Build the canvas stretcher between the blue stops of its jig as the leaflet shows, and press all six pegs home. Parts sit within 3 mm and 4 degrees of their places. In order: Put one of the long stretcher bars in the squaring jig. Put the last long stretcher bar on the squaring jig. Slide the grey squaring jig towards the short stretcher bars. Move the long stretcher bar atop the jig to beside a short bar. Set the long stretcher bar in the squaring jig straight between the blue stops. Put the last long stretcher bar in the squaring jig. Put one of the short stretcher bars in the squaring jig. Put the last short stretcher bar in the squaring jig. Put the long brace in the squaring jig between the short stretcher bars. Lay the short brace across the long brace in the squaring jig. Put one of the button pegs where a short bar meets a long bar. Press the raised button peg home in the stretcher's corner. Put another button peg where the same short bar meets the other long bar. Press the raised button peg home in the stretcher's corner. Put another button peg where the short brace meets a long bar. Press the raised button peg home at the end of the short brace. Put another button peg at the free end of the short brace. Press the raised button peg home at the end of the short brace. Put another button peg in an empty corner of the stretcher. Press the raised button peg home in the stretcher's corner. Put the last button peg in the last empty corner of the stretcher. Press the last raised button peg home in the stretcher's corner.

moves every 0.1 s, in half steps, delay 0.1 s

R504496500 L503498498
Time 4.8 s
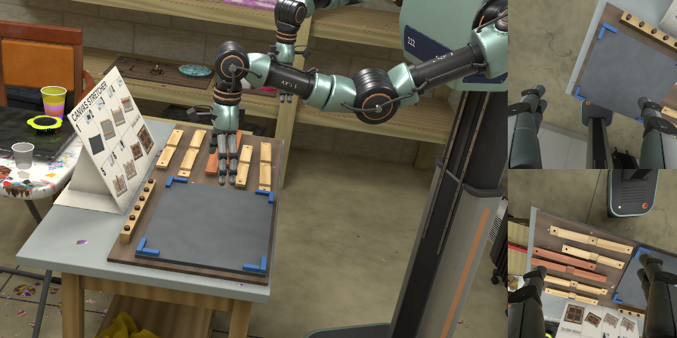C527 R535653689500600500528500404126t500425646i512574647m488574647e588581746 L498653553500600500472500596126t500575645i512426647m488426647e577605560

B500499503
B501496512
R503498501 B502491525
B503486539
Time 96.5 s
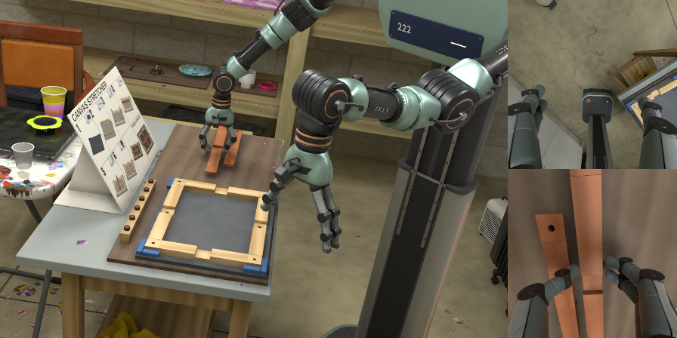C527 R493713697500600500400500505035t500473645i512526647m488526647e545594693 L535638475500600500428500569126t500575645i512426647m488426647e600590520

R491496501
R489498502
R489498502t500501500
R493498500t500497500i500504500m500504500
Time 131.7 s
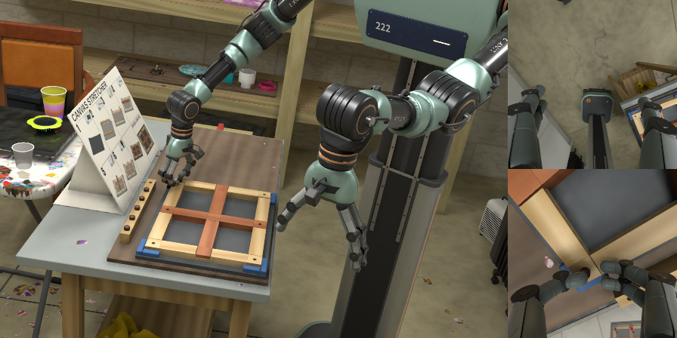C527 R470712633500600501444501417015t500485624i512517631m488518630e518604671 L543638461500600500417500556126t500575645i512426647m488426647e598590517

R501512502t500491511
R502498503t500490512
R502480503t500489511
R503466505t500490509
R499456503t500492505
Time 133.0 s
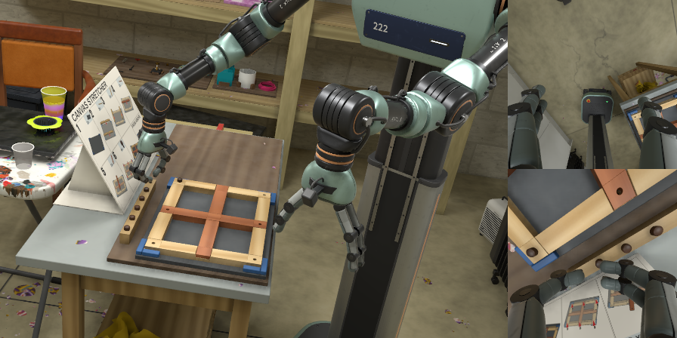C527 R451704617501600500444500417019t500481630i512517631m488518630e509607655 L542638461500600500417500556126t500575645i512426647m488426647e598590517

R504508502
R506504501
R502502499
hold
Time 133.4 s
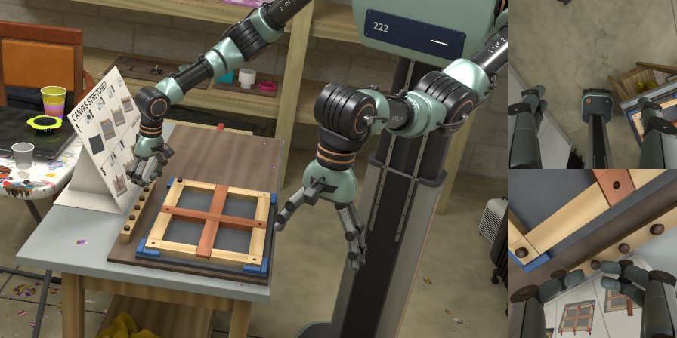C527 R451706617500600500444500417019t500481630i512517631m488518630e509608654 L543638461500600500417500556126t500575645i512426647m488426647e598590517

hold
hold
R504510502
R503524501
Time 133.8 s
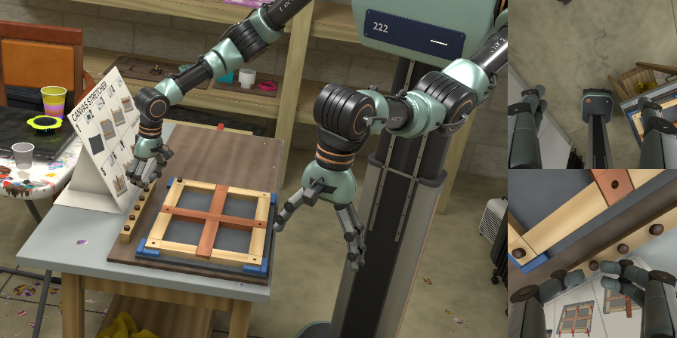C527 R450707617500600500444500417019t500481630i512517631m488518630e509609653 L543638461500600500417500556126t500575645i512426647m488426647e598590517

R502526499
R502520499t500503500i500496500m500496500
R503512501t500504500i500495500m500495500
R504506502t500504500i500495500
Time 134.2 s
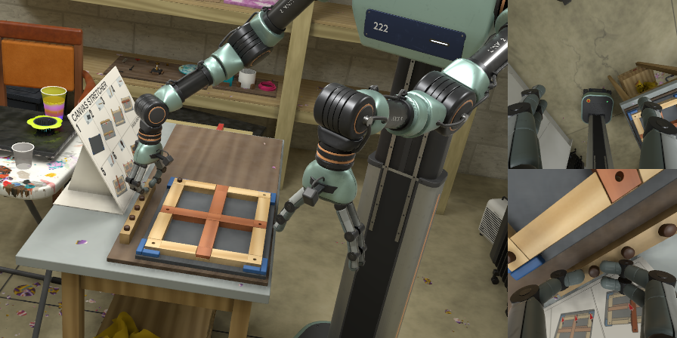C527 R450712617500600500444500417016t500483630i512516631m488516630e510611649 L543638461500600500417500556126t500575645i512426647m488426647e598590517

R504500502t500504500i500495500m500495500
Ri500495500m500495500
Rt500503500i500495500m500495500
Rt500504500i500499500m500495500
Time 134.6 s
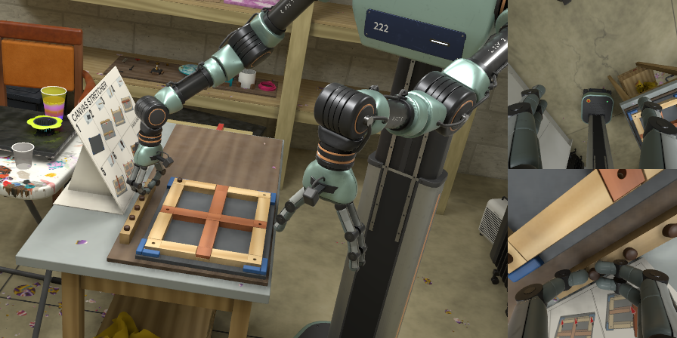C527 R451713617500600500444500417007t500487629i512510631m488511631e510611648 L543638461500600500417500556126t500575645i512426647m488426647e598590517

Rt500500499i500499499m500499499
Rt500502498i500498498m500498498
Rt500503497i500496497m500497497
R504498502i500497498
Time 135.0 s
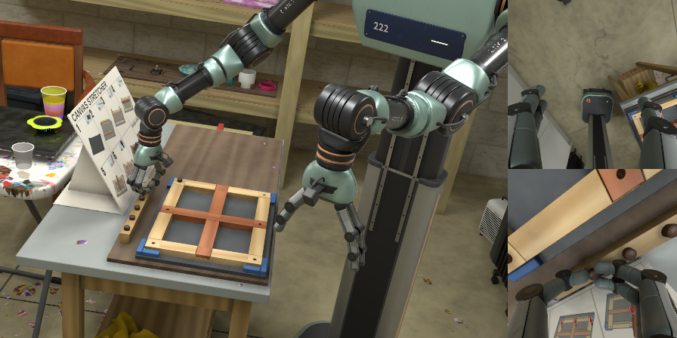C527 R450713617500600500444500417005t500487629i512510630m488510630e510611648 L543638461500600500417500556126t500575645i512426647m488426647e598590517

R504490502t500504498i500496499m500496498
R504482502
R503472501
R507464503m500495498
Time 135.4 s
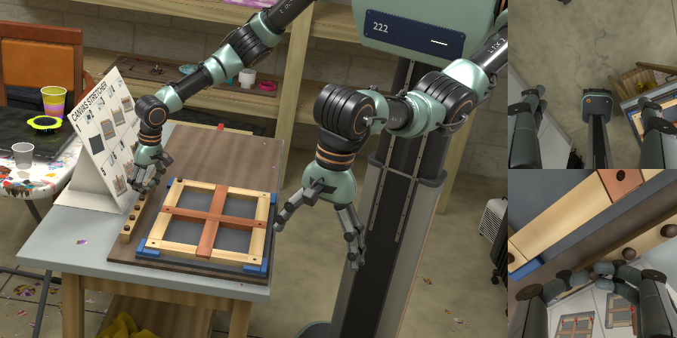C527 R451711617500600500444500417004t500488628i512509630m488510630e510610651 L543638461500600500417500556126t500575645i512426647m488426647e598590518

R529452508
R559450510
R595462516
R619482520
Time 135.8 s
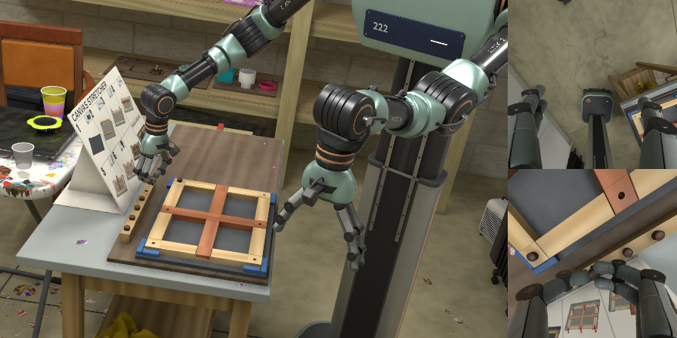C527 R458702618499600500444500417004t500488628i512509631m488510631e513604666 L543638461500600500417500556126t500575645i512426647m488426647e598590518

R630494522
R630498522
R630498522
R632498521t500502499m500496498
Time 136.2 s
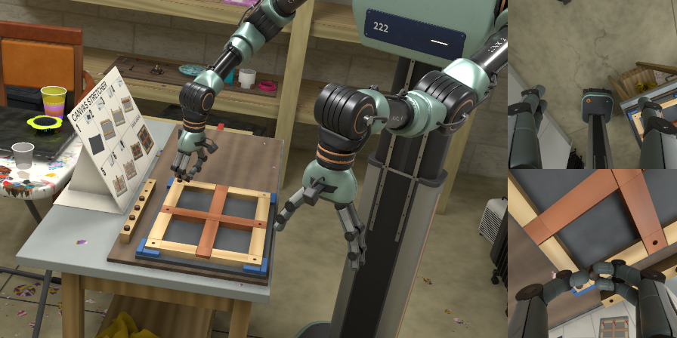C527 R485701623499600500444500417004t500488628i512509630m488510631e523598680 L543638461500600500417500556126t500575645i512426647m488426647e598590517

R632498521
R632498521
R630500522m500497498
R630502522
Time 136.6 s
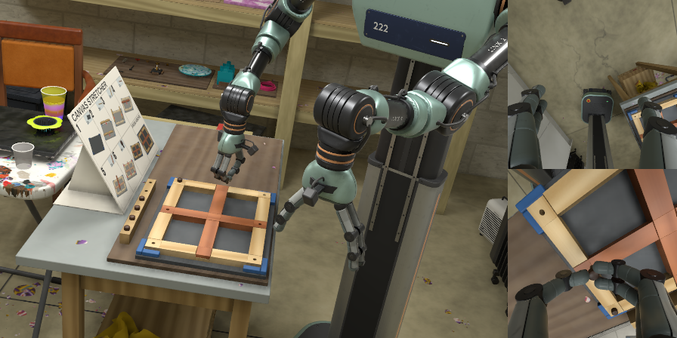C527 R512701627500600500444500417004t500488629i512509630m488510631e541597688 L543638461500600500417500556126t500575645i512426647m488426647e598590517

R606508518
R581512513
R545516505
R518516503
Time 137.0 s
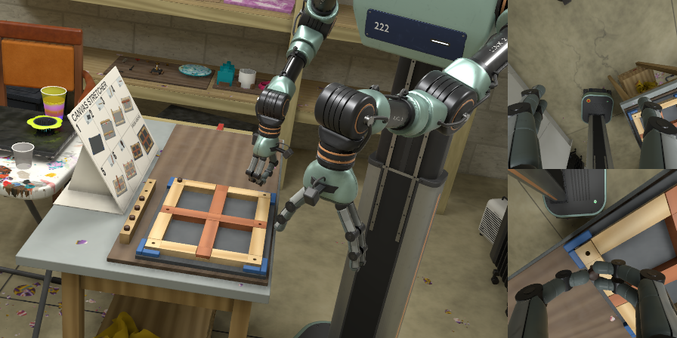C527 R532703630500600500444500417004t500488629i512509630m488510630e560598688 L543638461500600500417500556126t500575645i512426647m488426647e598590517

R503514501
R500510500
hold
hold
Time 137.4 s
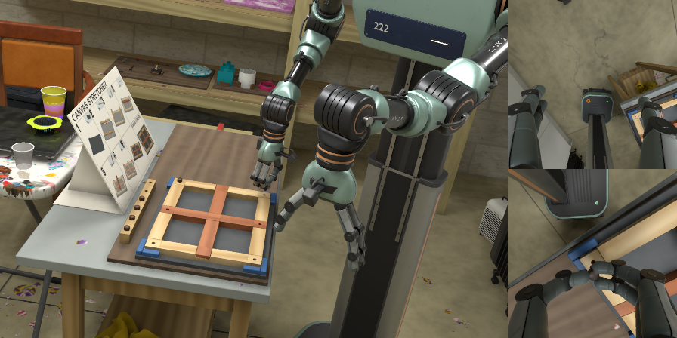C527 R532706630500600500444500417004t500488629i512509630m488510630e561599686 L543638461500600500417500556126t500575645i512426647m488426647e598590517

hold
R503500501
R502504499
R501508497
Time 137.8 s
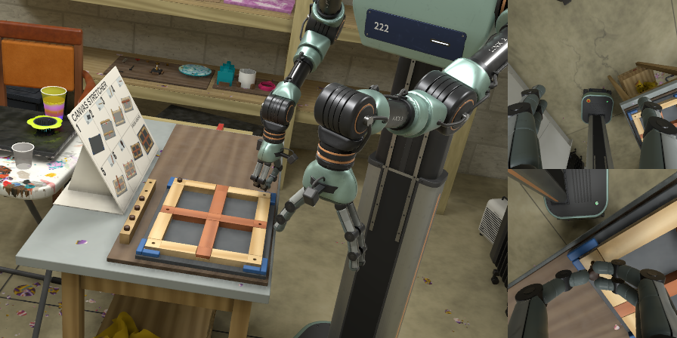C527 R532706630500600500444500417004t500488629i512509630m488510630e562600686 L543638461500600500417500556126t500575645i512426647m488426647e598590517

R502510499
R503510501
R503510501
R503510501
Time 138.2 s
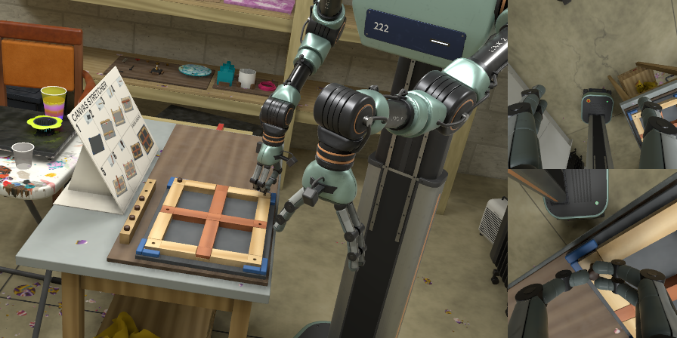C527 R532708630500600500444500417004t500488629i512509630m488510630e562601685 L543638461500600500417500556126t500575645i512426647m488426647e598590517

R501508502
R501508502
R501508502t500502500
R502508503t500503500i500497498m500496498
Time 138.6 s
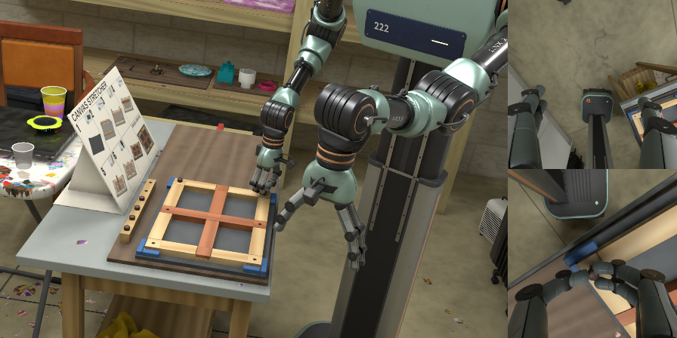C527 R532710630500600500444500417004t500487628i512509630m488509630e563602684 L543638461500600500417500556126t500575645i512426647m488426647e598590517

R502496503i500497498
hold
Ri500496498
Rt500504499m500495497
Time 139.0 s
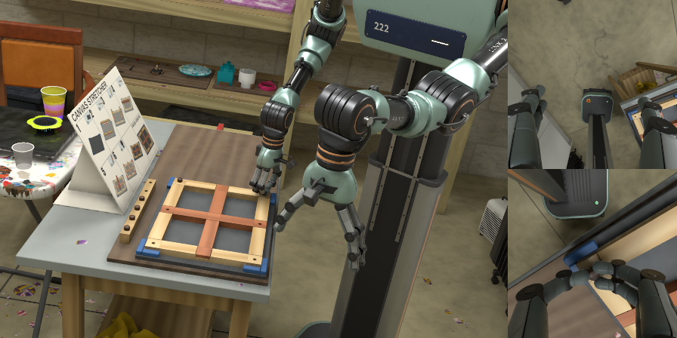C527 R532710630500600500444500417004t500488629i512509630m488509631e563602684 L543638461500600500417500556126t500575645i512426647m488426647e598590517

hold
hold
Rt500502499i500498498m500497498
R503496501t500500499i500499500m500499500
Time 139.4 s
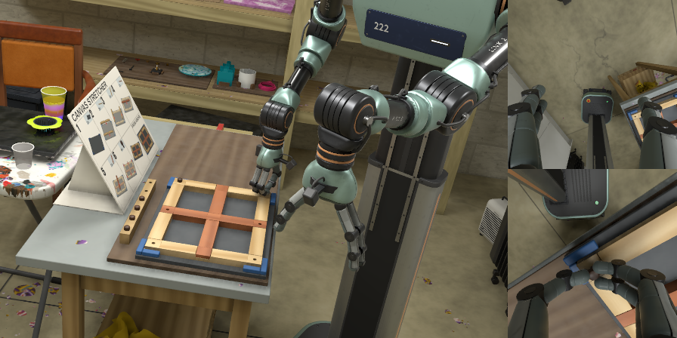C527 R532710630500600500444500417004t500488629i512509631m488510631e563602684 L543638461500600500417500556126t500575645i512426647m488426647e598590517

Rt500498500i500501500m500501500
Rt500497500i500503500m500503500
Rt500496500i500504500m500504500
R503494501t500494500i500507500m500507500
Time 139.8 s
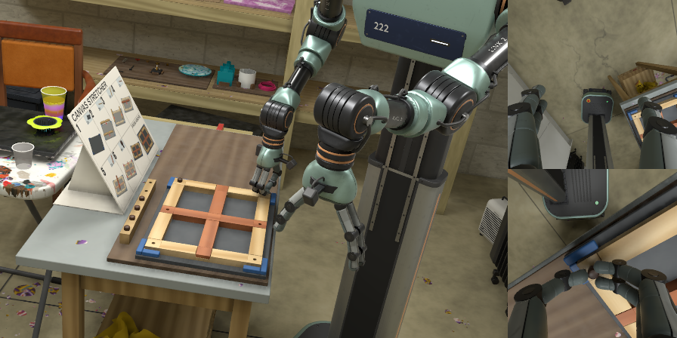C527 R532710630500600500444500417009t500485629i512511631m488512631e563602684 L543638461500600500417500556126t500575645i512426647m488426647e598590517

R503482501t500496500i500506500
R501470502t500498500
R498476497
R495490492
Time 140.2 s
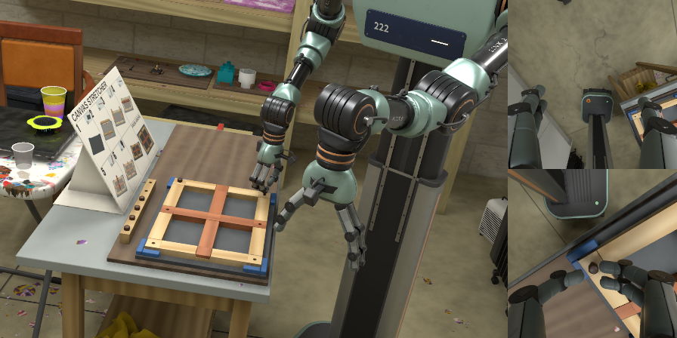C527 R532705630500600500444500417019t500481629i512517631m488517631e561599686 L543638461500600500417500556126t500575645i512426647m488426647e598590517

R492498484
R490500480
R492508484
R500516496
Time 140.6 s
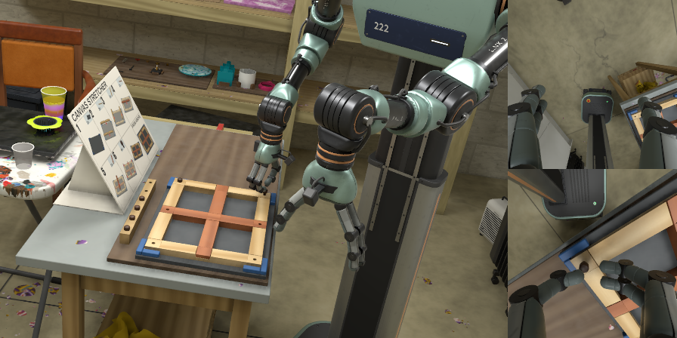C527 R530706626500600500444500417019t500481629i512517631m488517631e560602684 L543638461500600500417500556126t500575645i512426647m488426647e598590517

R504518502
R505516504
R503518505
R503522505
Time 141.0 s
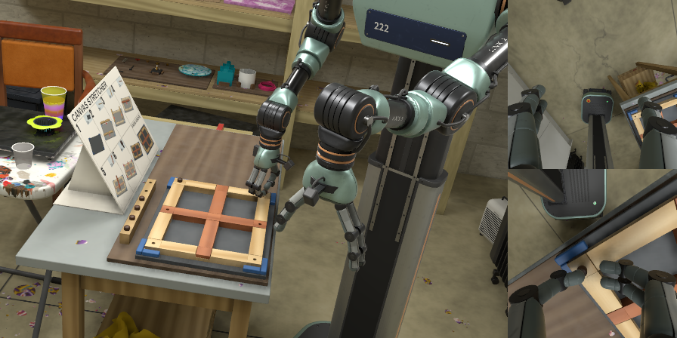C527 R530710627500600500444500417018t500482628i512517631m488517631e562604682 L543638461500600500417500556126t500575645i512426647m488426647e598590517

R503526505
R502528503t500498504
R501522502t500497506
hold
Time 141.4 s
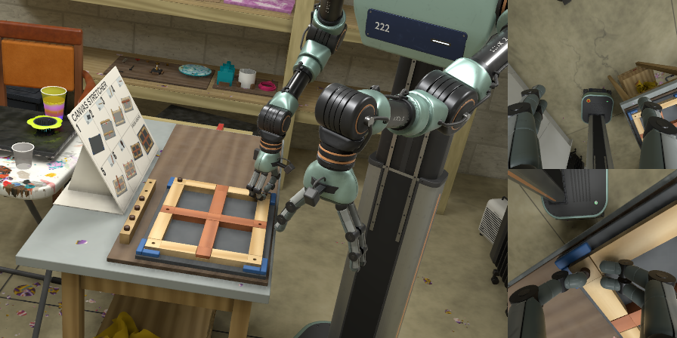C527 R531712628500600501444501417015t500485623i512517631m488517631e562605681 L543638461500600500417500556126t500575645i512426647m488426647e598590517

Rt500494509
R497516499497502502500t500493511
Rt500491512
Rt500490513
Rt500489513
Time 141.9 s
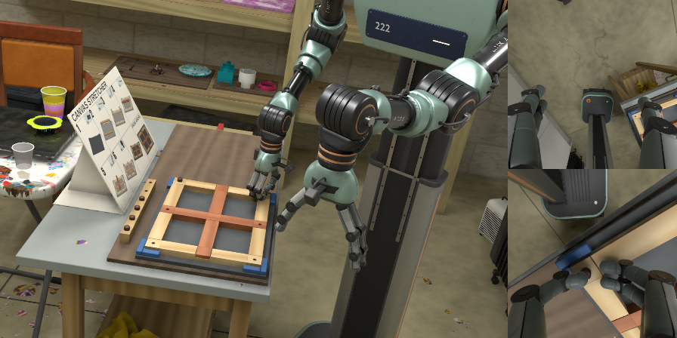C527 R531712627500600500444500417014t500486624i512517631m488517631e562605681 L543638461500600500417500556126t500575645i512426647m488426647e598590517

Rt500488513
R499518503t500488514
R499504503t500487514
R500486504t500486514
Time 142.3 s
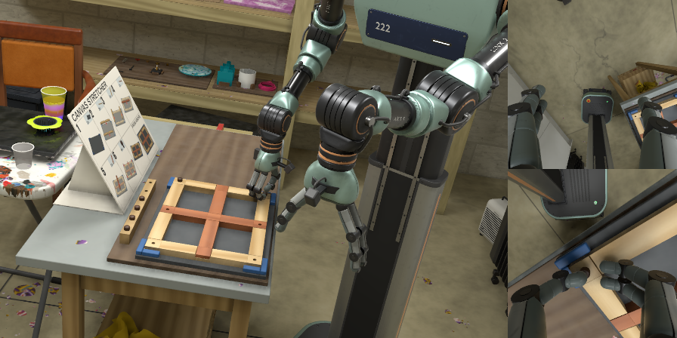C527 R531711627500600500444500417015t500485626i512517631m488517631e562604682 L543638461500600500417500556126t500575645i512426647m488426647e598590517

R502472506t500485512
R504462510
R503464505t500498500
R504470502t500508492
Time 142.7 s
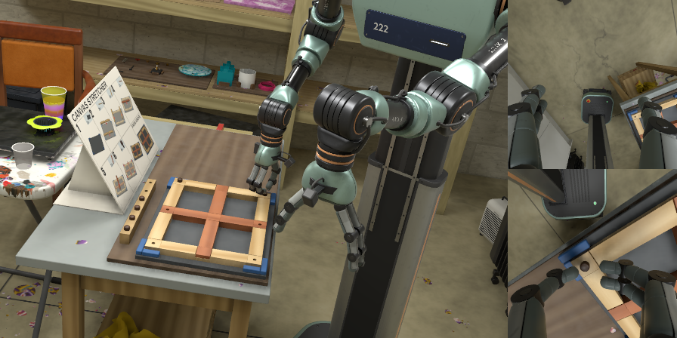C527 R530705627500600500444500417030t500470640i512517631m488517631e560600686 L543638461500600500417500556126t500575645i512426647m488426647e598590517

R504484500t500510491
Rt500508493
hold
hold
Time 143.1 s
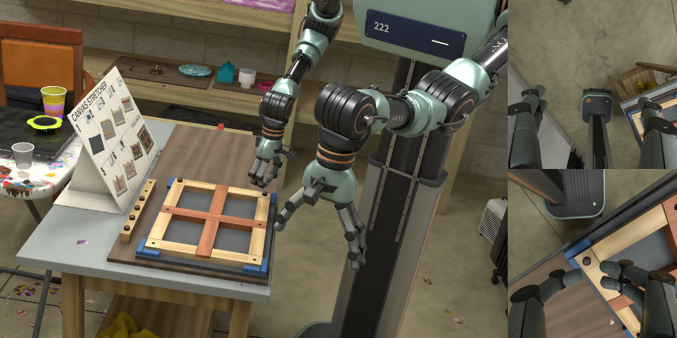C527 R531702627500600499444499417020t500480631i512517631m488517631e560599687 L543638461500600500417500556126t500575645i512426647m488426647e598590517

hold
hold
R501500502
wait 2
R501500502
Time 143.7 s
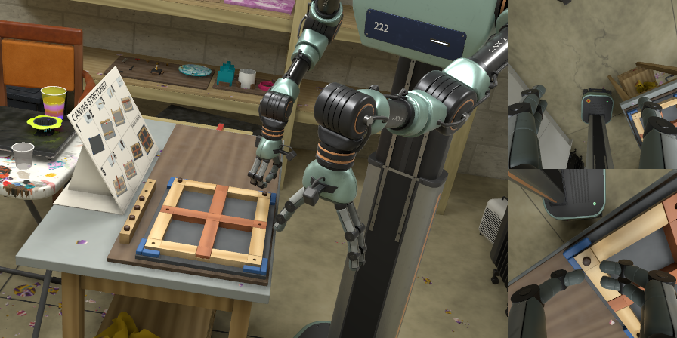C527 R531703628500600499444499417019t500481630i512517631m488517631e560599687 L543638461500600500417500556126t500575645i512426647m488426647e598590517

hold
hold
B501500504
B506500518
B513500536
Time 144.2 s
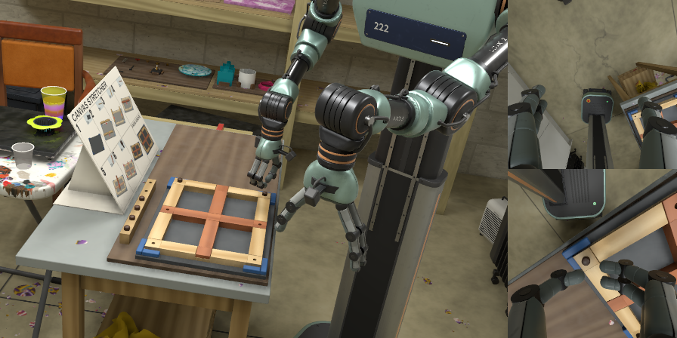C527 R530703626500600499445499416019t500481630i512517631m488517631e558599685 L545637460500600500416500554126t500575645i512426647m488426647e600590516

B518500549
B519500552
B516500544
B510500527
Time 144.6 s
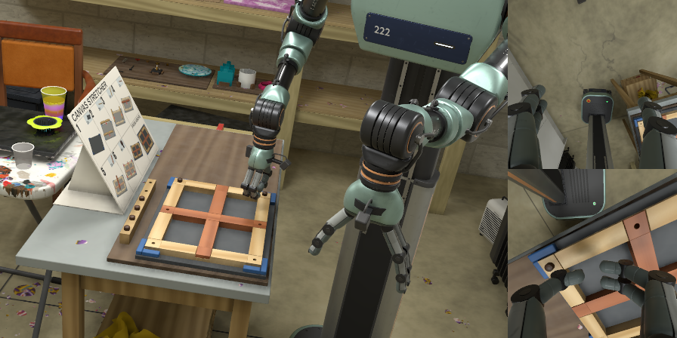C527 R524703607500600500457500410019t500481630i512517631m488517631e543599671 L562638444500600500409500542126t500575645i512426647m488426647e608590509

hold
hold
hold
hold
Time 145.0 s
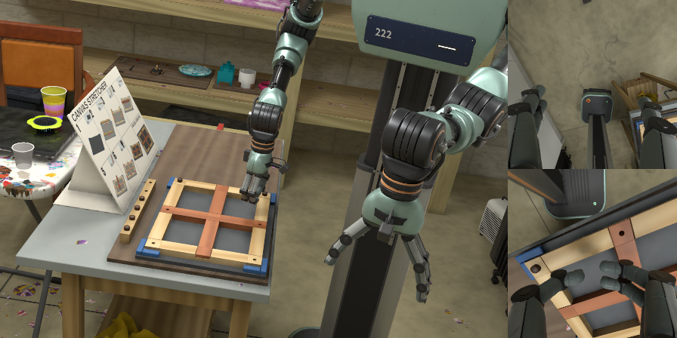C527 R524702606500600499459499409019t500481630i512517631m488517631e542599669 L565637445500600500409500540126t500575645i512426647m488426647e610591509

hold
hold
hold
hold
